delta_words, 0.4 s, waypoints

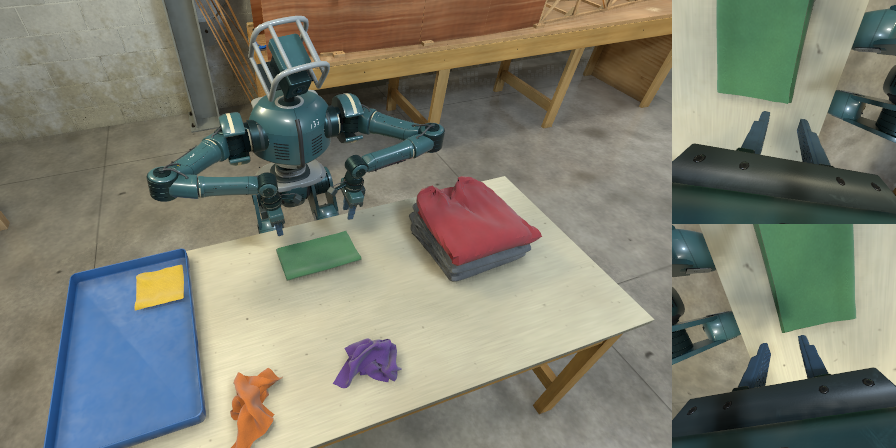R -201 1001 1003, 6 99 10, 32 7 -94, 40. L 46 1000 1084, -10 99 4, -32 -7 95, 40. Base. Camera 1938, 0 70 71, 100 0 0

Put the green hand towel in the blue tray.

R right 6 down 78 away 9 tipnear 13 open 2 L left 24 down 82 away 3 tipnear 11 tipright 8 open 6 B500500500
